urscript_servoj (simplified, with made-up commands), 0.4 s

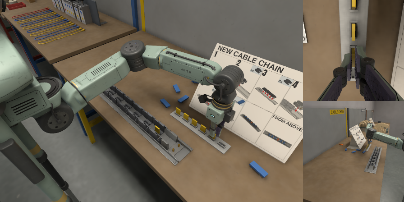R joints -1 103 88 84 -103 -93 7, 656 -379 47, 0 0 -100, 100 0 0, 4. Torso joints 611. Base. Camera 182 -585 643, 47 57 -67, 75 -67 -4
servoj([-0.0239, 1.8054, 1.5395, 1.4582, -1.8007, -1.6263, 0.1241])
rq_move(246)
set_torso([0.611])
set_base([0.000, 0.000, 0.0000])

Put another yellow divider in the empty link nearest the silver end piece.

servoj([-0.0186, 1.8343, 1.5012, 1.4339, -1.8235, -1.6723, 0.1312])
rq_move(255)
